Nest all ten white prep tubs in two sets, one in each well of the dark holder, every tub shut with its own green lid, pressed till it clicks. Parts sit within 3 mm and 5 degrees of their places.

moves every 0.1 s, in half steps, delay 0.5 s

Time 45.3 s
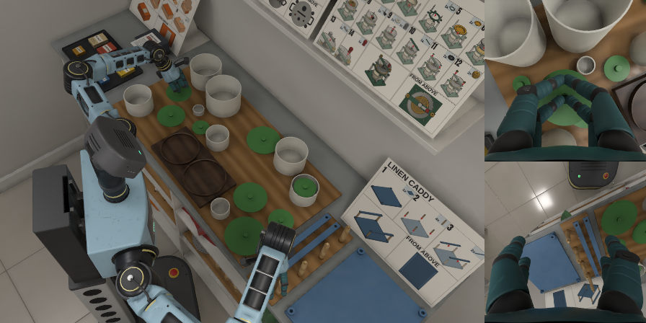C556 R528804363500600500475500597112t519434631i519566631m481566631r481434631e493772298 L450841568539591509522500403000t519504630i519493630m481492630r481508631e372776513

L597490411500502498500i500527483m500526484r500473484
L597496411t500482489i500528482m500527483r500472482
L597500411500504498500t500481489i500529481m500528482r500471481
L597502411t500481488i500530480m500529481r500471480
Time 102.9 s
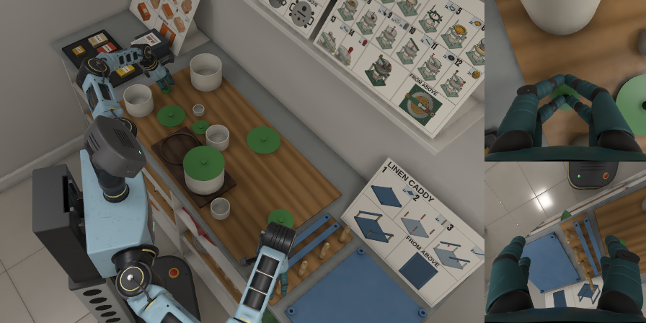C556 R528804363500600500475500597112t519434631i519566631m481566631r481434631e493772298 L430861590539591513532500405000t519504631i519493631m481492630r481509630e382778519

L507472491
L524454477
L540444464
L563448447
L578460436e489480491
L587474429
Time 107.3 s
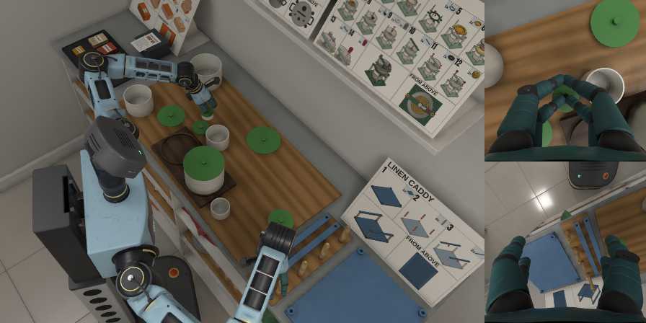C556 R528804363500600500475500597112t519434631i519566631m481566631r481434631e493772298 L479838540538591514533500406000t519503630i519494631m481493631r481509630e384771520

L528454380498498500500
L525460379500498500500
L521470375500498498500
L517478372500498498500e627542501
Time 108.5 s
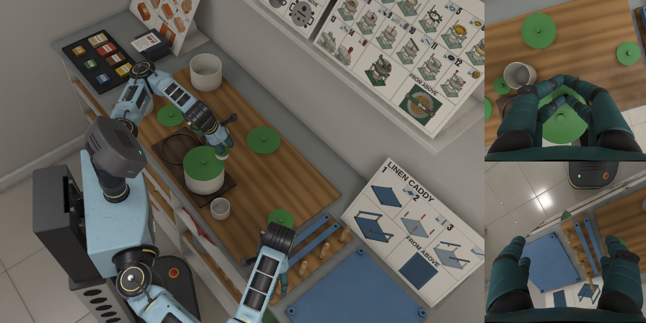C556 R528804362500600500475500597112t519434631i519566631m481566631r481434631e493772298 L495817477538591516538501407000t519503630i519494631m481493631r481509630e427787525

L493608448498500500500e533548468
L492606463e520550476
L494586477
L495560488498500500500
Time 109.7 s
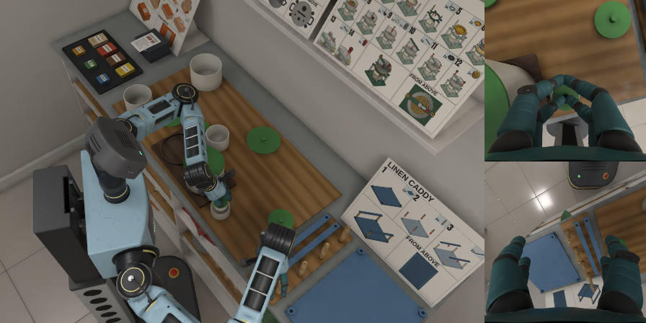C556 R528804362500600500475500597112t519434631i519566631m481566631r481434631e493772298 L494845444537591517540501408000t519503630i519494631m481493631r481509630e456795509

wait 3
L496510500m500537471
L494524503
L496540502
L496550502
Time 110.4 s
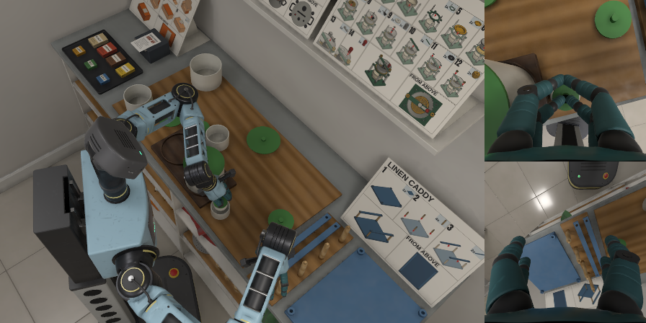C556 R528804362500600500475500597112t519434631i519566631m481566631r481434631e493772298 L494845444537591516540500408000t519503630i519494631m481493631r481509630e456795510

L498546500
L496532498
L496518500
L498506500
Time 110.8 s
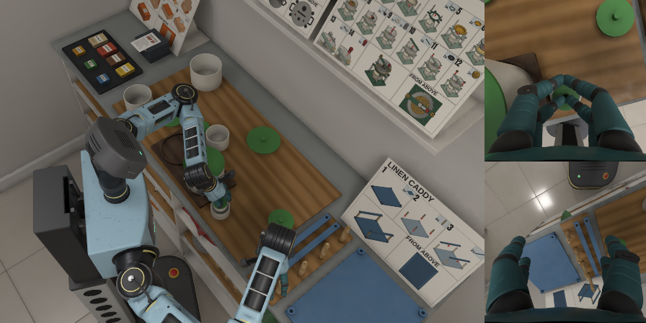C556 R528804362500600500475500597112t519434631i519566631m481566631r481434631e493772298 L494847445537591517540500408000t519503630i519494631m481493631r481509631e456796510

hold
hold
L500500500
L500504498
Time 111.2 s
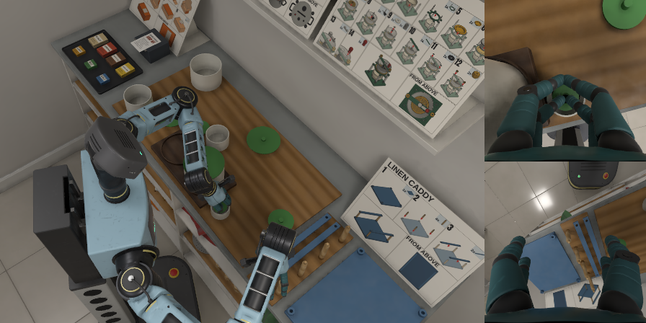C556 R528804362500600500475500597112t519434631i519566631m481566631r481434631e493772298 L493855445537591517540501408000t519503630i519494631m481493631r481509631e455799509

L500506498
L498506498t500476484m500537472r500463473
L498504500t500484490i500528481m500528481r500471482
Lt500500497i500508494m500509494r500490494
Lt500511501i500493500m500494500r500505500
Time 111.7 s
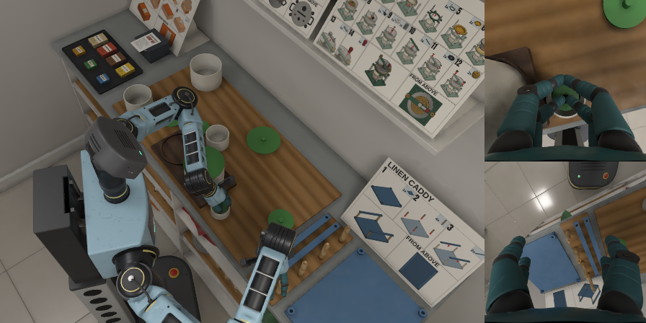C556 R528804362500600500475500597112t519434631i519566631m481566631r481434631e493772298 L494855445537591517540500408000t519503630i519494631m481493631r481509631e455800509

Lt500511502i500491501m500491501r500507501
Lt500509502m500490501r500509501
Lm500494501r500506501
Lm500498500r500502500
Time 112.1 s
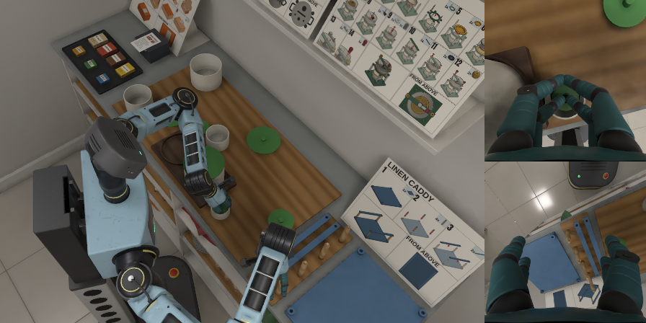C556 R528804362500600500475500597112t519434631i519566631m481566631r481434631e493772298 L494856444537591516540500408000t519503630i519493631m481493631r481509631e455800509

hold
Li500499500
hold
hold
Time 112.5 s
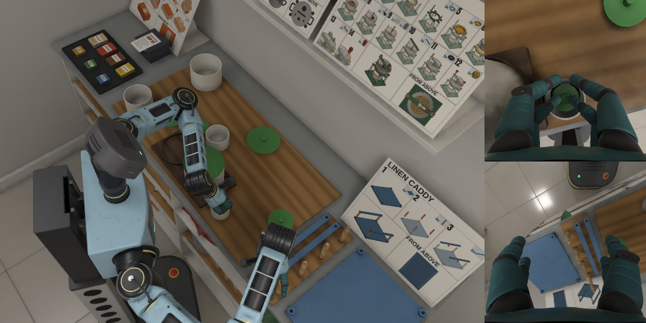C556 R528804362500600500475500597112t519434631i519566631m481566631r481434631e493772298 L494857444537591516540500408012t519515631i519486631m481485631r481515631e455800509

L498484500
L498464500
L498430502
L498404502
L499386506500502500500
L499382514500504500500
L504392538500510500500
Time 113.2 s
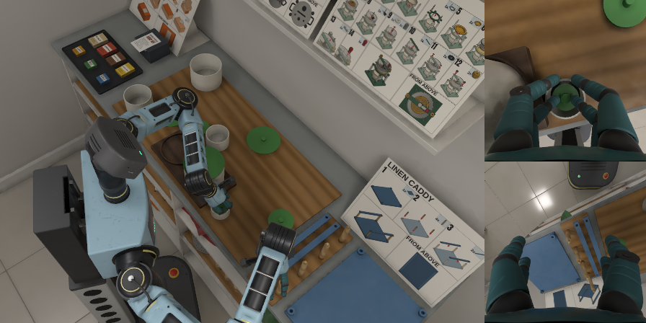C556 R528804362500600500475500597112t519434631i519566631m481566631r481434631e493772298 L494855444537591516540500408015t519516631i519485631m481484631r481516631e455800509

L506412562500518500500
L507444588500526500500
L505470604500532500500
L500492615500534500500
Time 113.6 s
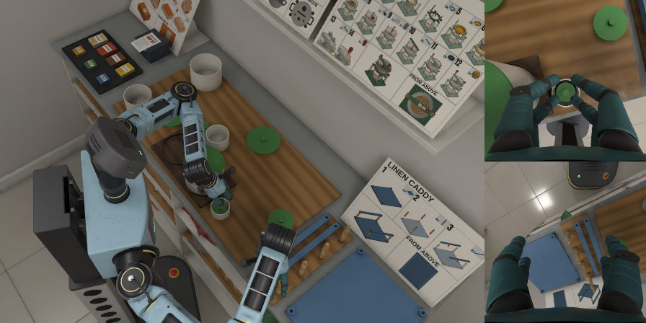C556 R528804362500600500475500597112t519434631i519566631m481566631r481434631e493772298 L494839445537591516539500408015t519516631i519485631m481484631r481516631e456794510

L496502617502536498500
L492508617502536498500
L488510616502536498500
L482512615500536500500
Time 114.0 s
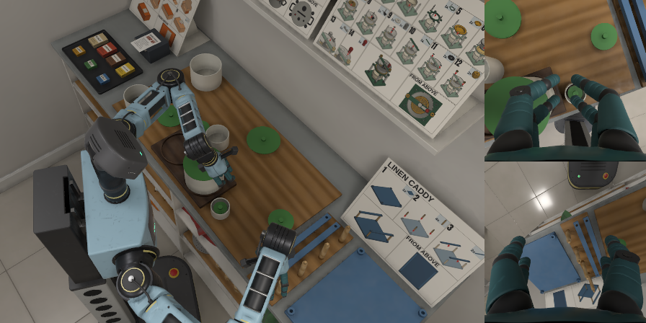C556 R528804362500600500475500597112t519434631i519566631m481566631r481434631e493772298 L495825456539592511528500404015t519516631i519485631m481484631r481516631e447786518

L478512613500536500500
L471516612502536500500
L467522610502536500500
L463528606502536500500
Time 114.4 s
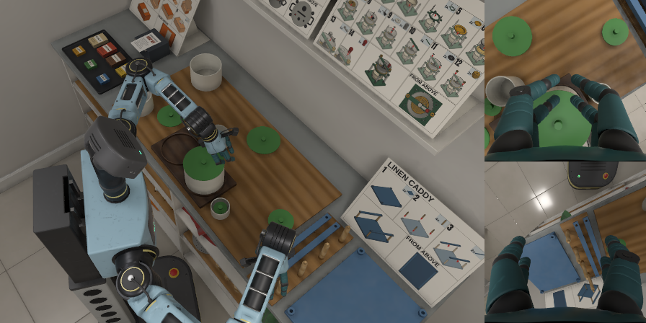C556 R528804362500600500475500597112t519434631i519566631m481566631r481434631e493772298 L495825476541591502507500400015t519516631i519484631m481484631r481516631e420784526

L459532603500536500500e442488482
L454536601500534498500e454496483
L450536600502534500500
L444538598502534500500
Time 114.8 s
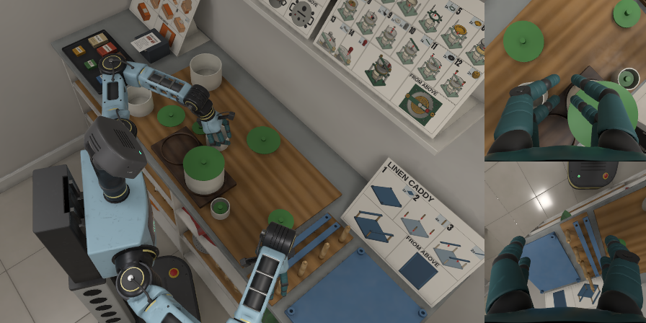C556 R528804362500600500475500597112t519434631i519566631m481566631r481434631e493772298 L491828496540591493485499401015t519516631i519484631m481484631r481516631e399780525

L442538595502534500500
L443544586502532500500
L448552576502528500500
L461570552502520500500
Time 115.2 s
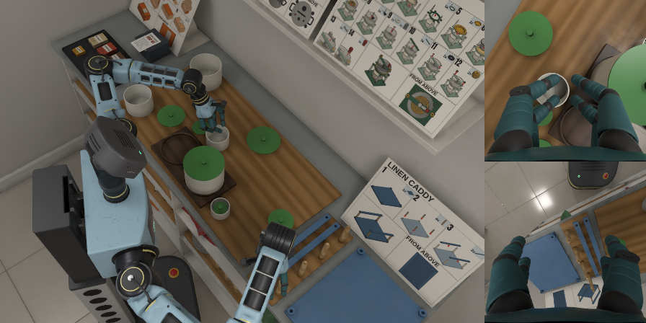C556 R528804362500600500475500597112t519434631i519566631m481566631r481434631e493772298 L484834514538591485465499407015t519516631i519484631m481484631r481516631e388777522

L475580531502512500500
L487572511
L494552503
L498528498
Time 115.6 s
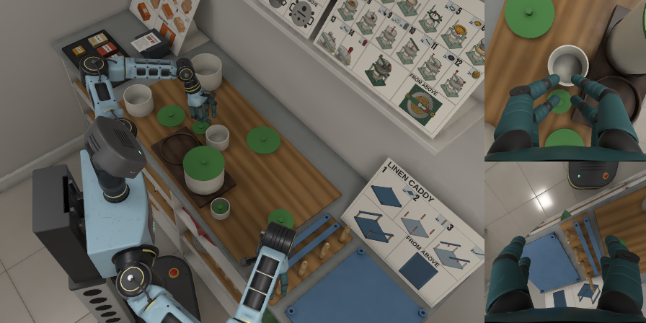C556 R528804363500600500475500597112t519434631i519566631m481566631r481434631e493772298 L474841530535591478447500415015t519516631i519484631m481484631r481516631e383777520

hold
hold
hold
hold
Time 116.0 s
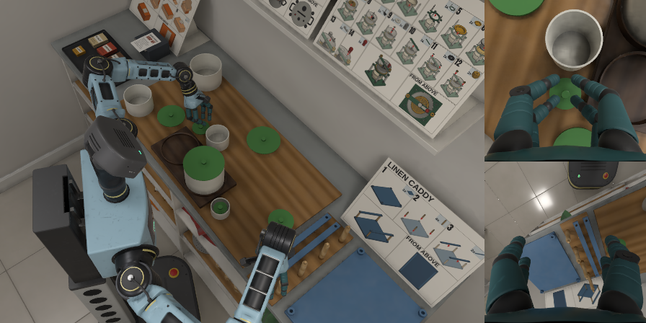C556 R528804363500600500475500597112t519434631i519566631m481566631r481434631e493772298 L470854536533591475441500420015t519516631i519484631m481484631r481516631e386778521

hold
hold
L500496496
hold
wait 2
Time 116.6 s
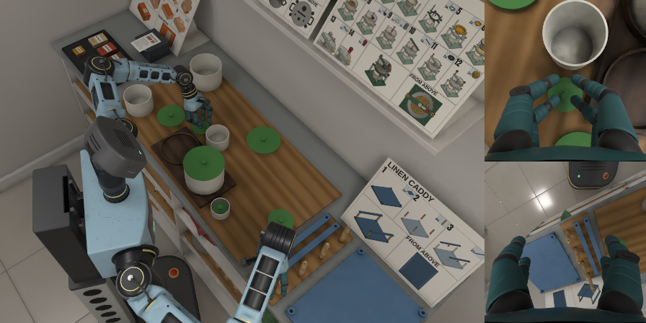C556 R528804363500600500475500597112t519434631i519566631m481566631r481434631e493772298 L470857536533591476441500420015t519516631i519484631m481484631r481516631e387778521

L500508498
L500516498
L500522498
L498520498
L498516498
L498510498
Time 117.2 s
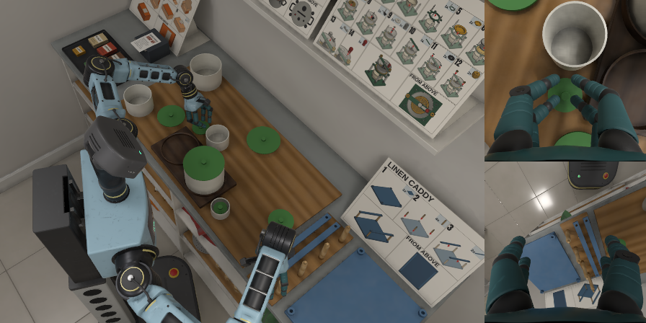C556 R528804363500600500475500597112t519434631i519566631m481566631r481434631e493772298 L470857536533591476441500419015t519516631i519484631m481484631r481516631e386778521

hold
hold
hold
Lt500495500i500505500m500505500r500496500
